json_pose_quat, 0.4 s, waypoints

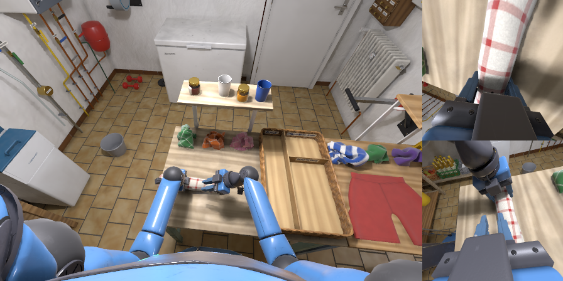R 419 65 123, 0 77 -64, 100 0 0, 23. L 458 188 33, 27 0 -96, -96 0 -27, 57. Base. Head 6 54. Camera 103 8 918, 58 6 -81, 10 -99 0
{"right": {"position": [0.419, 0.065, 0.123], "rotation": [0.298, -0.640, -0.642, -0.299], "gripper": 0.023}, "left": {"position": [0.458, 0.188, 0.033], "rotation": [0.098, -0.701, 0.700, -0.097], "gripper": 0.057}, "base": [0.000, 0.000, 0.000], "head": [0.100, 0.946]}

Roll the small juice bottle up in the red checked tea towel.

{"right": {"position": [0.418, 0.065, 0.123]}, "left": {"position": [0.461, 0.188, 0.035], "rotation": [0.001, -0.708, 0.706, 0.000], "gripper": 0.052}}
